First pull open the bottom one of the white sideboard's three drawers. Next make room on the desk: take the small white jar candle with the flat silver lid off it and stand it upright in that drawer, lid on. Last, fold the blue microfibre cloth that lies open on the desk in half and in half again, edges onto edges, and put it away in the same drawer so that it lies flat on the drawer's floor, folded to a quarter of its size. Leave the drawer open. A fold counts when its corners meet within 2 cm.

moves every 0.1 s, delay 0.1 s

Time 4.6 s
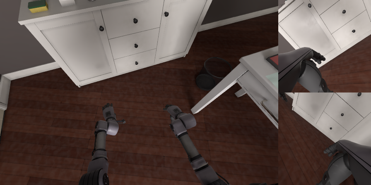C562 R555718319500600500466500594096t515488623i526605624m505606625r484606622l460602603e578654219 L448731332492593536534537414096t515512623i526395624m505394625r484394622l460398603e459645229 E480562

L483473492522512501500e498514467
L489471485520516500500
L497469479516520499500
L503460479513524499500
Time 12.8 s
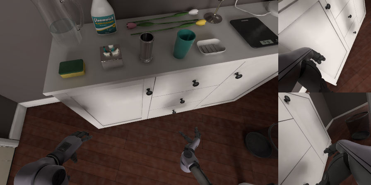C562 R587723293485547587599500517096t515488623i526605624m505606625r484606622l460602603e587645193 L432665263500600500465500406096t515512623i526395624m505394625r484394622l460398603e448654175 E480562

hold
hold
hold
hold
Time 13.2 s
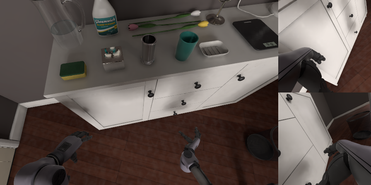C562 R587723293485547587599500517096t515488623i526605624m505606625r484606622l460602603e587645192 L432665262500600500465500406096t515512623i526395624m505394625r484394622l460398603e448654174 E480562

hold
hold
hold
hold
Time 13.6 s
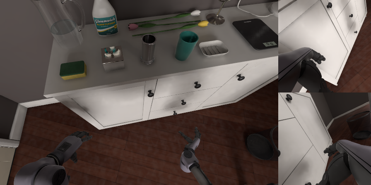C562 R587723293485547587599500517096t515488623i526605624m505606625r484606622l460602603e587645192 L432665262500600500465500406096t515512623i526395624m505394625r484394622l460398603e448654175 E480562

hold
R500504500e500504500 L500504500e500504500
R500511501e500511500 L500511500e500511500
R500519500e499519500 L500520500e500519500
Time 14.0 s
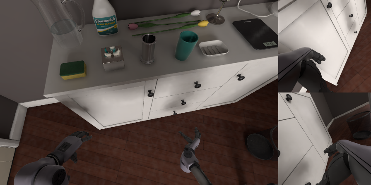C562 R587723293485547587599500517096t515488623i526606624m505606625r484606622l460602603e587645192 L432665262500600500465500406096t515512623i526395624m505394625r484394622l460398603e448654175 E480562

R500526499e498524502 L500526500e501522499
R500527499e497524502 L500526500e502522499
R500525500e498523502 L500524500e501522499
R500521501e500521500 L500521500e500521500
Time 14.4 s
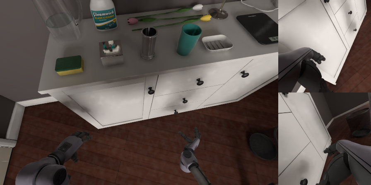C562 R587725293485547587599500517096t515488623i526606624m505606625r484606622l460602603e586647193 L432666262500600500465500406096t515512623i526395624m505394625r484394622l460398603e449655174 E480562

R500521501e500521500 L500521500e500521500
R500521500e500521500 L500521500e500521500
R500518500e502520498 L500518500e499522501
R500510500e504515496 L500511500e497518502
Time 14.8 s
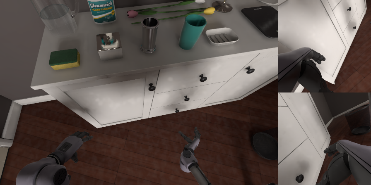C562 R587725293485547587599500517096t515488623i526606624m505606625r484606622l460602603e586647193 L432667262500600500465500406096t515512623i526395624m505394625r484394622l460398603e449655174 E480562

R500503500 L500503500
hold
hold
hold
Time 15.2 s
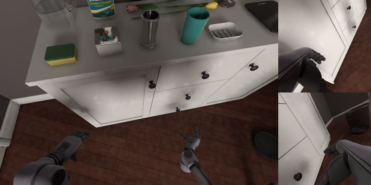C562 R587723293485547587599500517096t515488623i526606624m505606625r484606622l460602603e587645192 L432665262500600500465500406096t515512623i526395624m505394625r484394622l460398603e448654175 E480562

hold
R499502505t500503501i500497501m500496500r500496500l501497501
R498504511t500507501i499493501m500493500r501493500l501495503
R497508521t500510501i499490501m500490500r501490500l501493503
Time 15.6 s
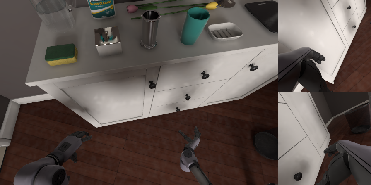C562 R587724293485547587599500517096t515488623i526605625m505606625r484605622l460601604e587645193 L432665262500600500465500406096t515512623i526395624m505394625r484394622l460398603e448654175 E480562

R496511530t500511500i499490500m500489500r501490500l501494503
R495513536t500510500i499490500m500489500r501490500l501495502
R495514538t500510500i499490500m500489500r501490500l501494502
R495515537t500511500i499490500m500489500r501489500l502492502
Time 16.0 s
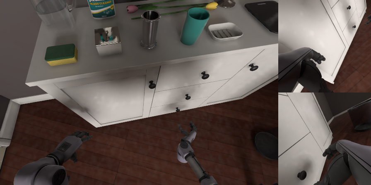C562 R585728306485546587599500517072t515503624i524590626m505590625r485591622l462593608e584650203 L432665262500600500465500406096t515512623i526395624m505394625r484394622l460398603e448654175 E480562

R494515537t500506500i499490500m500490500r501489500l502491501
R494514535t500509500i500498500m500499500r500495500l502492501
R495512534t499500500i500500499m500499500r500499500l500498500
R496509530t500502500i500498500m500498500r500499500l500498500
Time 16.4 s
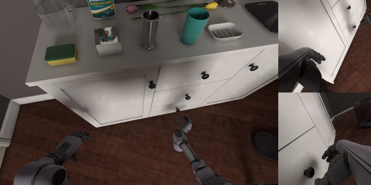C562 R583734322485546587599500517053t515513624i524581626m505582625r486580622l465582609e578654220 L432665262500600500465500406096t515512623i526395624m505394625r484394622l460398603e449654175 E480562

R496507525t500504500i500496500m500498500l501497500
R496506521t501518497i499490499m500495499
R496504518t500501500i500498500m500498500r500497500
R497503517t500500501i500498500m500495500r500495500l501496500
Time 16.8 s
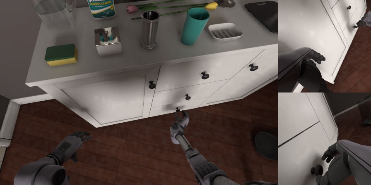C562 R581737332485547587599500517039t515523623i523574625m505578625r486579622l465579609e573654233 L432665262500600500465500406096t515512623i526395624m505394625r484394622l460398603e448654175 E480562

R497503516t500495501i500497500m500496500r500495500l501495500
R498503512t500499500m500495500r500495500l501495500
R498501508t500499500i500496500m500495500r500495500l501495500
R500501503i500496500m500496500r500495500l501495500
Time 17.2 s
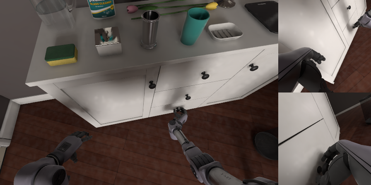C562 R580738338485547587599500517040t515518624i523572625m505574625r487574622l466575609e569653242 L432665262500600500465500406096t515512623i526395624m505394625r484394622l460398603e448654175 E480562

Rm500495500r500495500l501495500
Ri500496500m500495500r500495500l501495500
Ri500496500m500496500r500495500l501495500
Rm500495500r500495500l501495500
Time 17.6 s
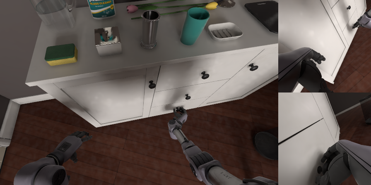C562 R580738338485547587599500517035t515517625i522568625m505567625r487567622l468568609e569653244 L432665262500600500465500406096t515512623i526395624m505394625r484394622l460398603e448654175 E480562

Ri500496500m500495500r500495500l501495500
Ri500496500m500501500r500495500l501495500
Ri500496500m500501500r500495500l501495500
Ri500495500r500494500l501495500
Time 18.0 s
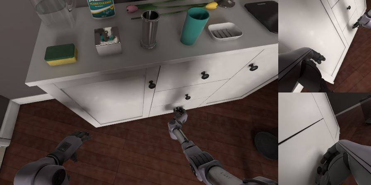C562 R581738338485547587599500517032t515517625i522564625m505565626r488560622l469561609e569653244 L432665262500600500465500406096t515512623i526395624m505394625r484394622l460398603e448653175 E480562

R498500501i500495500r500494500l501495500
Ri500495500r501494500l501495500
Ri500495500r500495499l501495500
Ri499494500
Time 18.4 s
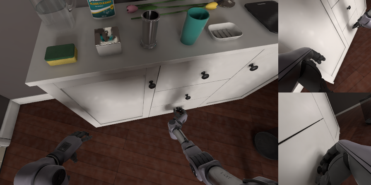C562 R580738338485547587599500517030t515517625i521559626m505566626r489555623l470555609e569653244 L432665262500600500465500406096t515512623i526395624m505394625r484394622l460398603e448653175 E480562

Ri500496500
Rt501513498i500495498m500497499r500501499l499504500
Rt502524495i499490495m500494498l499504500
Rt503533490i499485493m500491497
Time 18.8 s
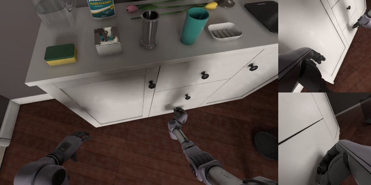C562 R581738338486547587599500517026t515520624i521556626m505565625r489554622l471553609e569653244 L432665262500600500465500406096t515512623i526395624m505394625r484394622l460398603e448653175 E480562

R498500500t502526492m500492497r500499499
R500500497t501521494i499488495r500497499
R501500493t501524492i499486494m500491496
R503500484t502527490i499485493m500490495
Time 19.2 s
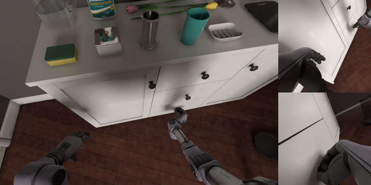C562 R580738338486547587599500516019t516526624i521555625m505565625r488556622l470556609e569653243 L432665263500600500465500406096t515512623i526395624m505394625r484394622l460398603e448654174 E480562

R504500472
R507501458t503530490i498482493m500485495r501493498l501497500
R509501447r501492498
R510501443
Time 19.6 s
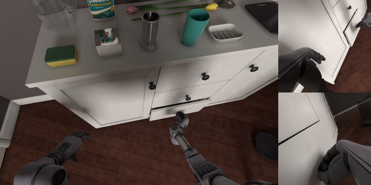C562 R582738328486547587599500516018t515527624i521554625m505565626r488556622l470555610e572654233 L432665263500600500465500406096t515512623i526395624m505394625r484394622l460398603e448654174 E480562

R509501442
R508501443
R507501443
R507501443t503531488i499485493
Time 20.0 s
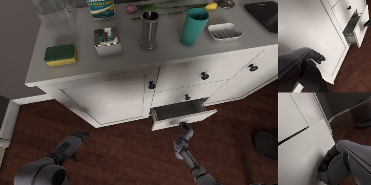C562 R586738307486547587599499517017t515526624i521553625m505564626r489555623l471553609e577653214 L432665263500600500465500406096t515512623i526395624m505394625r484394622l460398603e448654174 E480562

R507501442
R506501442
R506501443
R505501447t502529489i499484494
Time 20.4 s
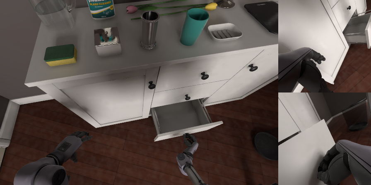C562 R590738285486547587599499517017t515527624i521554625m505565626r489555623l471553609e579650199 L433665263500600500465500406096t515512623i526395624m505394625r484394622l460398603e448654174 E480562

R504501452
R502501461
R500501469
R498501479
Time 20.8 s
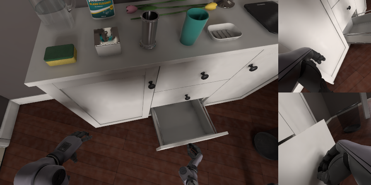C562 R593738271486547587599499517017t515527624i521554625m505565627r489555623l471553609e579645189 L433665263500600500465500406096t515512623i526395624m505394625r484394622l460398603e448654174 E480562

R496501486
R495501491
Rm500485493r501492497
hold
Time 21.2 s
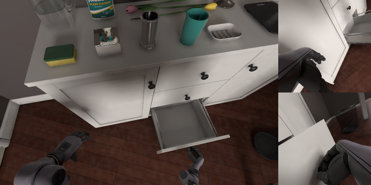C562 R594738266486547587599499517017t515527624i521554625m505565627r489556623l471553609e579644187 L433665263500600500465500406096t515512623i526395624m505394625r484394622l460398603e448654174 E480562

hold
Rt501515496i499492497m500492497r500496498
Rt500501500i500499500m500499500r500500499
Rt500499500i500501500m500501500r500501500l500501500
hold
Rt500499499i500499499m500500499r500500499l500502500
Ri500498499r500500499l500502500
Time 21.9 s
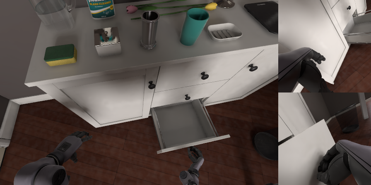C562 R593738265485547587599499517023t516526624i521558626m505568628r488559624l470554609e579644186 L433665263500600500465500406096t515512623i526395624m505394625r484394622l460398603e448654174 E480562

Rt500495500i500502499m500502499r500504499l499505500
Rt500494501i501510499m500504498r499509498l498507500
Rt500492501i502517499m500507498r499515498l498512500
Rt500491500i502519498m500509497r498520498l496517500
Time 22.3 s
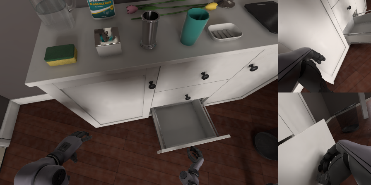C562 R593738265485547587599500517028t516523624i522561626m505571627r488562623l470558609e579644186 L432665263500600500465500406096t515512623i526395624m505394625r484394622l460398603e448654174 E480562

Rt500490500i502517499m500511497l497515500
Rt499489500i501510500m500510499r499510500l497514500
Rt499489500i501508501m500509501r499507501l497514500
Rt500489500i501507501m500508502r499508501
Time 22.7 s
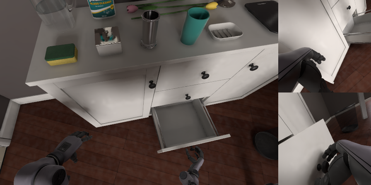C562 R593738264485547587599500517059t515510624i524584624m505585623r486583621l465578610e579644186 L432665262500600500465500406096t515512623i526395624m505394625r484394622l460398603e448653175 E480562

R500500500t500489500i501509501m500509501r499510500l498507498
Rt500489500i501509500m500510500r499510500l498509497
Rt500489499i501510500m500510500r499510500l498508497
Rt500492499i501508500m500511500r499510500l498511495
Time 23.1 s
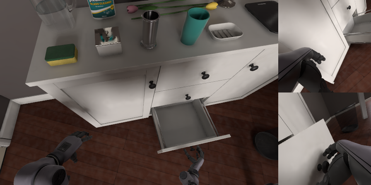C562 R593738265485547587599500517084t515496624i525595625m505596625r485595622l463589609e579644186 L432665262500600500465500406096t515512623i526395624m505394625r484394622l460398603e448654175 E480562

Rm500507500r499508500
Ri500504499l499507497
hold
hold
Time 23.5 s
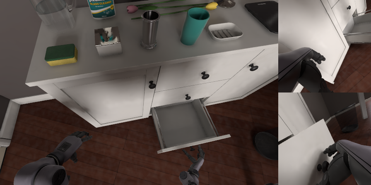C562 R593738265485547587599500517096t515488623i526603625m505606625r484606622l461598605e579644186 L432665262500600500465500406096t515512623i526395624m505394625r484394622l460398603e448654175 E480562

hold
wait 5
R500499499
hold
hold
